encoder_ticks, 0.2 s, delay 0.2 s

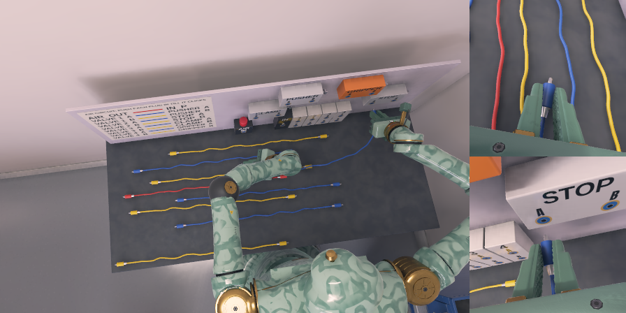R joints 119 64 -112 112 72 -62 -102, 616 -328 217, 71 1 -71, 0 -100 0, 13. L joints 98 3 -120 79 115 -125 18, 530 140 40, 19 68 -71, 96 -27 0, 13. Torso joints 250. Base. Camera 280 216 1305, 23 -3 -97, -13 -99 0
3401,2781,772,3318,2872,1343,888,13,3158,2087,688,2950,3354,631,2257,13,250,0,0,2048

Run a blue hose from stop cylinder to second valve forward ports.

3397,2780,771,3317,2868,1346,889,0,3221,2104,756,3067,3296,607,2183,0,252,0,0,2048
